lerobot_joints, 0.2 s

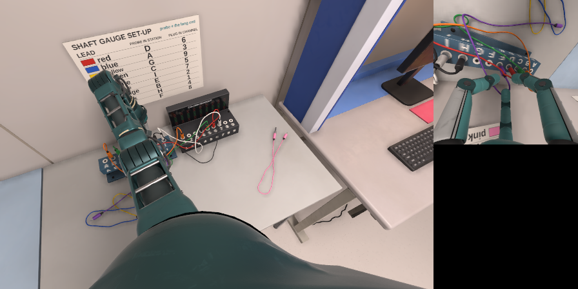R joints -21 55 52 -20 -112 -79, 603 214 1032, -2 34 -94, -5 94 34, 26, tips 0 -21 153, 18 11 153, -19 11 153. Torso joints 763. Base. Camera 100 -14 1646, 55 -11 -83, -20 -98 0
{"j1.pos": -21.0, "j2.pos": 55.2, "j3.pos": 51.7, "j4.pos": -20.4, "j5.pos": -111.9, "j6.pos": -79.2, "grip.pos": 18, "thumb_x.pos": 0.0, "thumb_y.pos": -21.3, "thumb_z.pos": 152.9, "index_x.pos": 18.4, "index_y.pos": 10.6, "index_z.pos": 152.9, "middle_x.pos": -18.5, "middle_y.pos": 10.7, "middle_z.pos": 152.7, "t1.pos": 762.6, "forward.pos": 0.0, "left.pos": 0.0, "turn_left.pos": 0.0}

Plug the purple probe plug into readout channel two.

{"j1.pos": -21.1, "j2.pos": 57.1, "j3.pos": 51.0, "j4.pos": -18.1, "j5.pos": -113.3, "j6.pos": -75.5, "grip.pos": 20, "thumb_x.pos": 0.0, "thumb_y.pos": -23.2, "thumb_z.pos": 152.9, "index_x.pos": 20.3, "index_y.pos": 11.6, "index_z.pos": 152.9, "middle_x.pos": -20.5, "middle_y.pos": 11.7, "middle_z.pos": 152.7, "t1.pos": 762.7, "forward.pos": 0.0, "left.pos": 0.0, "turn_left.pos": 0.0}
